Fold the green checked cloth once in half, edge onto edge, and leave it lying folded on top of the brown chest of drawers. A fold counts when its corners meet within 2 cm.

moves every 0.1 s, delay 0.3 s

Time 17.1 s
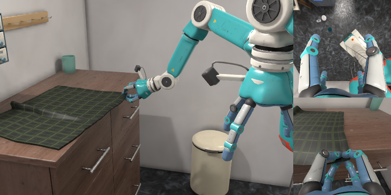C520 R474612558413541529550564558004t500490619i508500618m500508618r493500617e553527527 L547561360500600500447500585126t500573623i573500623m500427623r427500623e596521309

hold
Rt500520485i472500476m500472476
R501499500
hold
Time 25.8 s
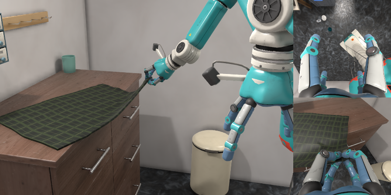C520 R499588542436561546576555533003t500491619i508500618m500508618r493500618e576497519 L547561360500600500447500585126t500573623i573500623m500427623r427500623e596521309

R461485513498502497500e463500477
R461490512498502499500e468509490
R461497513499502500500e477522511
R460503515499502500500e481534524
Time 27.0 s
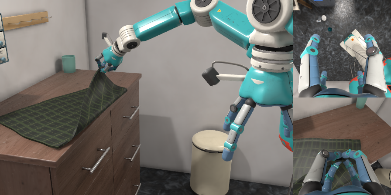C520 R450583557442566548581553525003t500491619i508500618m500508618r493500618e549525523 L547561360500600500447500585126t500573623i573500623m500427623r427500623e596521309

R486527504
R489523503
R494514502
R498505500t500519486i473500477m500473477r526500478
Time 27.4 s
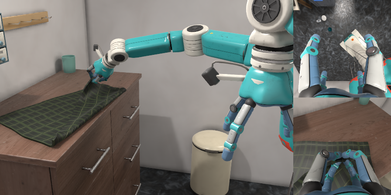C520 R440595561442565549581553524003t500491619i508500618m500508618r493500618e542550523 L547561360500600500447500585126t500573623i573500623m500427623r427500623e596521309

Rt500516489i476500481m500476481r523500482
Rt500515490i477500483m500477483r522500484
Rt500512493i482500488m500482488r517500489
Rt500502499i495500497m500495497r504500498
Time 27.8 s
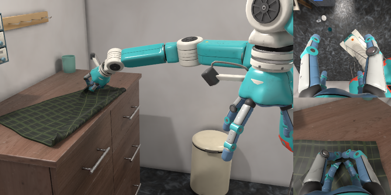C520 R437602561442565550581554525003t500491619i508500618m500508618r493500618e538557519 L547561360500600500447500585126t500573623i573500623m500427623r427500623e596521309

Rt500492503i508500503m500508503r491500504
Rt500490503i510500503m500511503r489500504
Rt500490503i510500503m500511503r488500504
Ri508500502
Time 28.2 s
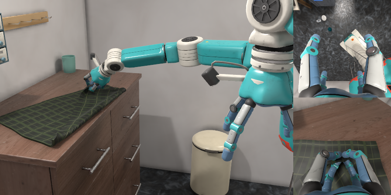C520 R437602561442564550581554525006t500490620i509500620m500509620r492500619e538557519 L547561360500600500447500585126t500573623i573500623m500427623r427500623e596521309

Rt500495501i506500501m500506501r493500501
Rr496500500
Rr498500500
hold
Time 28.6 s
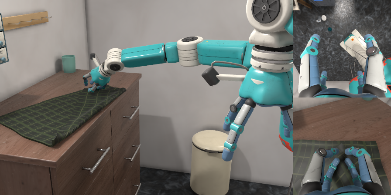C520 R437602561442564550581554525027t500479623i520500623m500520623r480500623e538557519 L547561360500600500447500585126t500573623i573500623m500427623r427500623e596521309

hold
R501485497t500498500i503500500m500503500r497500500
R502472493t500497500i504500500m500504500r496500500
R503466484499498500500t500497500
R505468474499495499500t500497500i503500500m500503500r497500500
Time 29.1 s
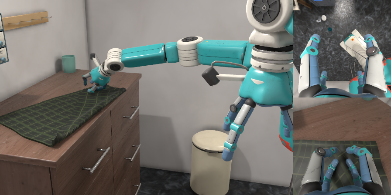C520 R437602561442564550581554525033t500476624i523500623m500523623r477500623e538557519 L547561360500600500447500585126t500573623i573500623m500427623r427500623e596521309

R506471466499492498500
R507472461498491498500i502500500m500502500r498500500
R507475457498491498500
R506478454498491498500
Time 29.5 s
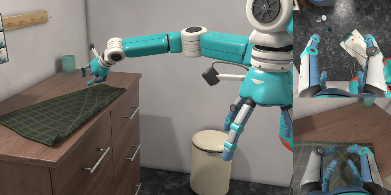C520 R438590554440565547580553527040t500473624i527500623m500527623r473500623e542547523 L547561360500600500447500585126t500573623i573500623m500427623r427500623e596521309

R505483452498492497500
R503486451498493497500
R502489450498493497500
R502491449498493497500
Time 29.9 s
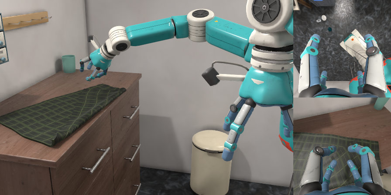C520 R441580536437568538577552537043t500472624i528500623m500528623r472500623e546534524 L547561360500600500447500585126t500573623i573500623m500427623r427500623e596521309

R501492448499493497500
R501492448499493497500
R501493448499493496500
R501492448499493497500
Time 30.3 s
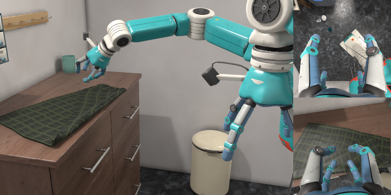C520 R442575514437571530575549543043t500472624i529500623m500529623r471500623e544534523 L547561360500600500447500585126t500573623i573500623m500427623r427500623e596521309

R501492448498493497500
R501493448498493497500
R501493448499493497500
R502492448499493497500
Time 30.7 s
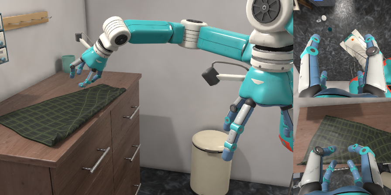C520 R443573492437575523573546551043t500472624i529500623m500529623r471500623e537543518 L547561360500600500447500585126t500573623i573500623m500427623r427500623e596521309

R502492448499493497500
R502492448499493497500
R501492448499493497500
R501493452499493497500
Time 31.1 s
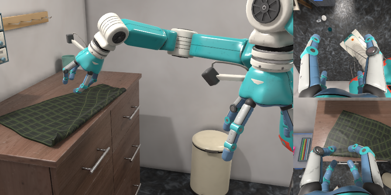C520 R444570469439578515570544557043t500472624i529500623m500529623r471500623e528548508 L547561360500600500447500585126t500573623i573500623m500427623r427500623e596521309

R502495470
R501497490
hold
hold
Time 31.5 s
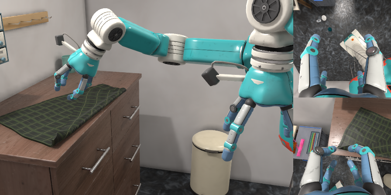C520 R444567447441581508565541563043t500472624i529500623m500529623r471500623e519551494 L547561360500600500447500585126t500573623i573500623m500427623r427500623e596521309

hold
R501503501e500505501 L501503500e500502500
R501510501e500510502 L501510500e499510499
R500518500e499516502 L500517500e497520498
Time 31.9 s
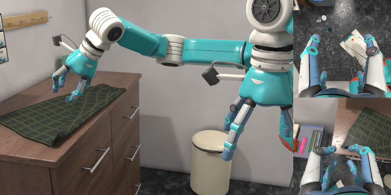C520 R444567444442581507565541564043t500472624i529500623m500529623r471500623e519551492 L547561360500600500447500585126t500573623i573500623m500427623r427500623e596521309

R500523499e499520502 L500523500e496525497
R501527500e499521503 L500526501e496527497
R501524501e499520503 L501524501500500500500e496526497
R501520501e499519502 L501521501e497523498
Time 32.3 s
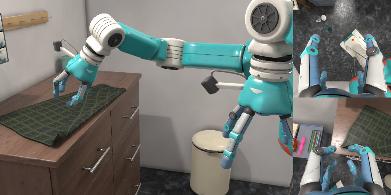C520 R444572444442581507565541564043t500472624i529500623m500529623r471500623e518555493 L547565360500600500447500585126t500573623i573500623m500427623r427500623e596525309

R500518500e498519501 L501518500e497522497
R501519500e498520501 L501519500e496524497
R501518500e498519502 L501518500e496523497
R501519501e498519502 L501519501e496523497
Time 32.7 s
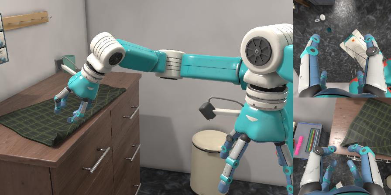C520 R444583444442581507565541564043t500472624i529500623m500529623r471500623e518564494 L546577360500600500447500585126t500573623i573500623m500427623r427500623e594536307

R501520501e498520502 L501520501e496524497
R501516501e498519502 L501517501e496523497
R501508500e498514501 L501510501e496518498
hold
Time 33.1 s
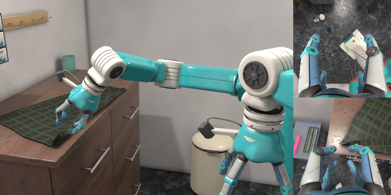C520 R444592444442581507565541564043t500472624i529500623m500529623r471500623e517572495 L546585360500600500447500585126t500573623i573500623m500427623r427500623e592546306

R501497501
hold
L501500500
hold
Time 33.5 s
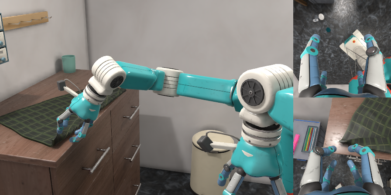C520 R444597444442581507565541564043t500472624i529500623m500529623r471500623e517578495 L546591360500600500447500585126t500573623i573500623m500427623r427500623e591553306

hold
hold
hold
hold
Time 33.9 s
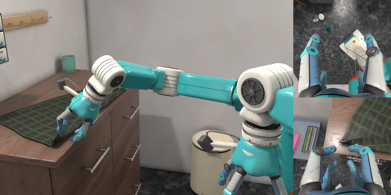C520 R444597444442581507565541564043t500472624i529500623m500529623r471500623e517577495 L547591360500600500447500585126t500573623i573500623m500427623r427500623e591553306

hold
hold
R489501502498504495500
R479504503498507490500
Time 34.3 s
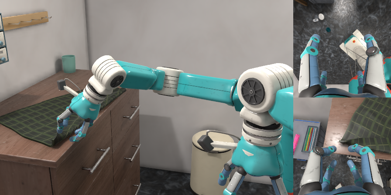C520 R444597444442581507565541564043t500472624i529500623m500529623r471500623e517577495 L547591360500600500447500585126t500573623i573500623m500427623r427500623e591553305

R479508502498507490500
R485509502499505493500
R489509503
R490511502
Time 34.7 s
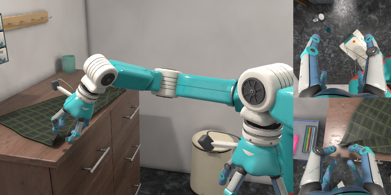C520 R440598445448585508571537560043t500472624i529500623m500529623r471500623e514578490 L547591360500600500447500585126t500573623i573500623m500427623r427500623e591553305

R491512502
R494511501e499500499
R497506501e500499501
hold
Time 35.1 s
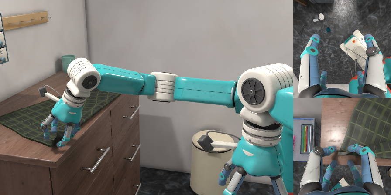C520 R434603446454588510576533556043t500472624i529500623m500529623r471500623e512579483 L547591360500600500447500585126t500573623i573500623m500427623r427500623e591553305

hold
Rt500503500i497500500m500497500r503500500
Rt500506498i492500498m500492498r508500498
R501500500t500513495i482500493m500482493r518500493
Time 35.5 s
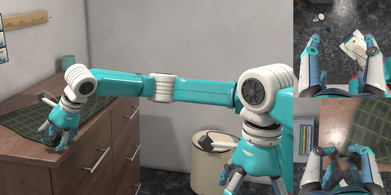C520 R432606446454588510576533556043t500472624i529500623m500528623r472500623e511579483 L547591360500600500447500585126t500573623i573500623m500427623r427500623e591554306

Rt500500499i499500500m500499500r501500500
Rt500496502m500504502
Rt500495502i507500503m500507503r493500503
Rt500506498i492500497m500492497r508500497
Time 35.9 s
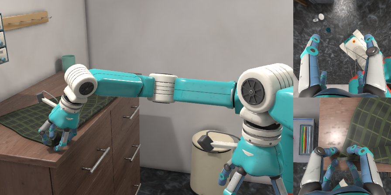C520 R432606446454588510576533556030t500478622i521500621m500521621r479500621e511579483 L547591360500600500447500585126t500573623i573500623m500427623r427500623e591554306

Rt500502501i499500501m500499501r501500501
Rt500507498i490500497m500490497r510500497
Rt500499502i502500502m500502502r498500502
R500499501t500504498i495500498m500495498r505500498
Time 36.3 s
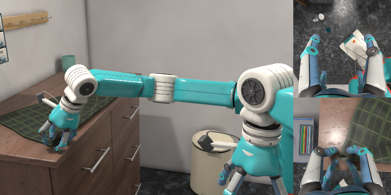C520 R432606446454588510576533556032t500477622i522500622m500522622r478500622e511579483 L547591360500600500447500585126t500573623i573500623m500427623r427500623e591554306

Rt500511495i485500493m500485493r515500493
R501499500t500502499i497500499m500497499r502500499
R501499500t500508497i489500495m500489495r511500495
Rt500515491i478500484m500478484r520500486
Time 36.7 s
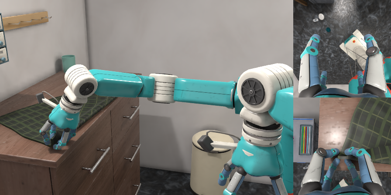C520 R432606446454588510576533556023t500481622i518500622m500517622r482500622e511579483 L547591360500600500447500585126t500573623i573500623m500427623r427500623e591554306

R501499500t500522485i470500475m500470475r529500476
R501500500t500519486i470500475m500470475r526500478
Ri472500477
Ri472500477m500472477r525500479
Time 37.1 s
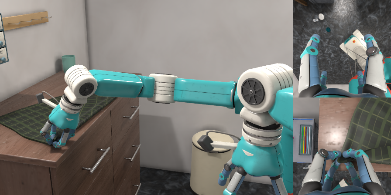C520 R432607446454588510576533556007t500490619i510500619m500510619r493500617e511580483 L547591360500600500447500585126t500573623i573500623m500427623r427500623e591554306

Rm500472476
hold
R501499501t500519487
hold
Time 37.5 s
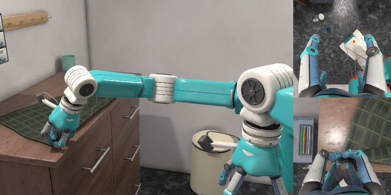C520 R432607446454588510576533556004t500491618i509500618m500509618r494500617e511580483 L547591360500600500447500585126t500573623i573500623m500427623r427500623e591554306

Ri471500476
Rt500519486m500471475r526500478
hold
R501499500i471500475
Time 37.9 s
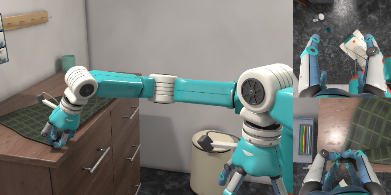C520 R432607446454588510576533556004t500491618i509500618m500509619r494500617e512580484 L547591360500600500447500585126t500573623i573500623m500427623r427500623e591554306

hold
hold
hold
hold
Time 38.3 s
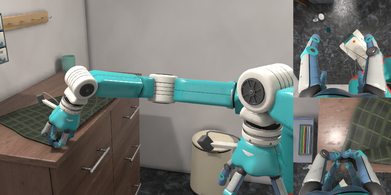C520 R432607446454588510576533556004t500491619i509500619m500509619r494500617e512580484 L547591360500600500447500585126t500573623i573500623m500427623r427500623e591554306

hold
hold
hold
hold
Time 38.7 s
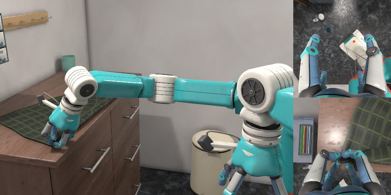C520 R432607446454588510576533556004t500491619i509500619m500509619r494500617e512580484 L547591360500600500447500585126t500573623i573500623m500427623r427500623e591554306

hold
hold
hold
Rm500470474
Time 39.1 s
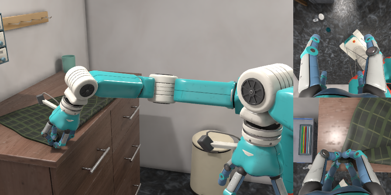C520 R432607446454588510576533556005t500491619i509500619m500509619r494500617e512580484 L547591360500600500447500585126t500573623i573500623m500427623r427500623e591554306

hold
hold
hold
hold
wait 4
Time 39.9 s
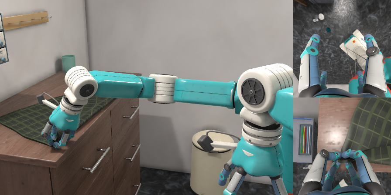C520 R432607446454588510576533556005t500491619i509500619m500509619r494500617e512580484 L547591360500600500447500585126t500573623i573500623m500427623r427500623e591554306

hold
hold
hold
hold
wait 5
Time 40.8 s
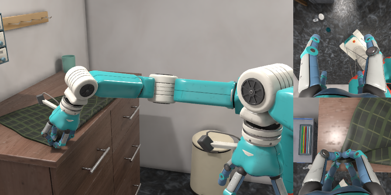C520 R432607446454588510576533556005t500491619i509500619m500509619r494500617e512580484 L547591360500600500447500585126t500573623i573500623m500427623r427500623e591554306

hold
hold
hold
hold
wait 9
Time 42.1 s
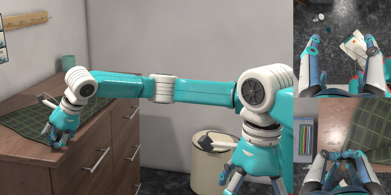C520 R432607446454588510576533556004t500491619i509500619m500509619r494500617e512580484 L547591360500600500447500585126t500573623i573500623m500427623r427500623e591554306

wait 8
R510494493500500504500
R519490486501500508500
R524487484502500509500
R526487483502500508500
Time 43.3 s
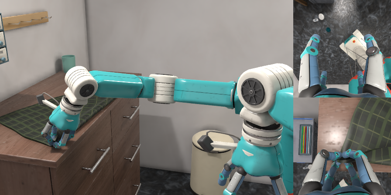C520 R432607446454588510576534556004t500491619i509500619m500509619r494500617e512580484 L547591360500600500447500585126t500573623i573500623m500427623r427500623e591554306

R527487483502500508500
R527486483502499509500
R528485484502499509500
R528485486502499508500
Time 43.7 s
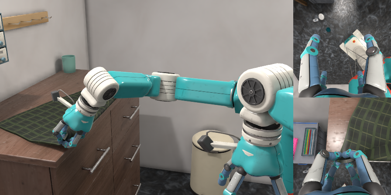C520 R442603439442581512571542557004t500491619i509500619m500508619r494500617e513580488 L547591360500600500447500585126t500573623i573500623m500427623r427500623e591554306

R528484487502499507500
R528483488501499507500
R528482490501500507500i470500474r526500478
R528481491501500506500e500485499
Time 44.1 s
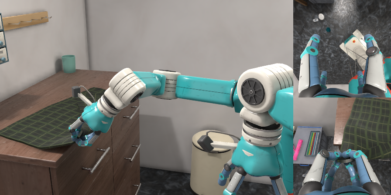C520 R454597432432572513564549559004t500491619i509500619m500508619r494500617e514578490 L547591360500600500447500585126t500573623i573500623m500427623r427500623e591554306

R528481491502499506500e501476500
R526482493502499506500e501478499
R517489496e500488498
hold
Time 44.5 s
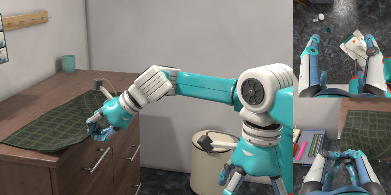C520 R466590428425565514558554560004t500491619i509500619m500508619r494500617e514575490 L547591360500600500447500585126t500573623i573500623m500427623r427500623e591553306

hold
hold
hold
hold
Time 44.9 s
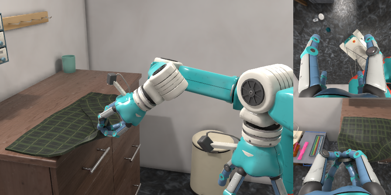C520 R471586426423562514556556562004t500491619i509500619m500508619r494500617e514569489 L547591360500600500447500585126t500573623i573500623m500427623r427500623e591554306

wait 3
R484486504500500499500
R468473507499500498500
R460470509499500497500
R458475509499499497500
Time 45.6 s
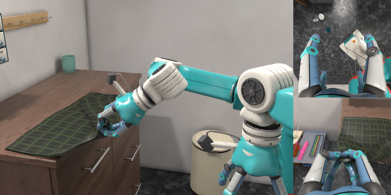C520 R471586426423562514556556562004t500491619i509500619m500508619r494500617e514569489 L547591360500600500447500585126t500573623i573500623m500427623r427500623e591554306

R456481509499500498500
R455485510499500498500
R456492511499501499500t500520486
R457499511498502501500t500520485
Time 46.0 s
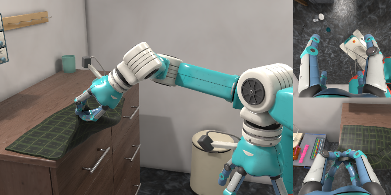C520 R455576429426566513558554561004t500491619i509500619m500508619r494500617e514565488 L547591360500600500447500585126t500573623i573500623m500427623r427500623e591554306

R458506510498502502500
R459510510498502502500r526500477
R462515509498502501500
R468516508
